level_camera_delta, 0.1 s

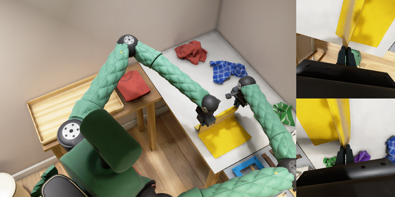R 442 1473 979, -4 100 8, -50 -9 86, 5. L 243 1475 865, -4 100 8, 50 9 -86, 5. Base. Camera 1620, -3 82 57, 100 4 0

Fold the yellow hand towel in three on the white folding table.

R512501480508500505497 L512502479508500506497 B500500500
